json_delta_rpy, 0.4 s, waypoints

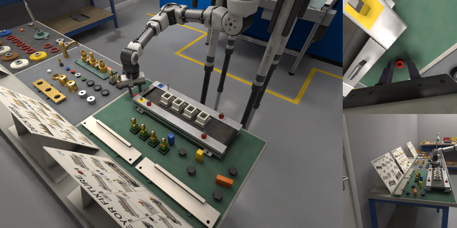R 603 -316 13, 0 0 -100, 82 -57 0, 35. Base. Camera 1120 324 715, -54 -42 -73, -61 79 0

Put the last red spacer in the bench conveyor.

{"arm": {"position": {"x": 0.3, "y": -0.2, "z": 0.0}, "grip": 0.00}, "base": {"forward": -0.1, "left": -0.1, "turn_left": 0.0}}
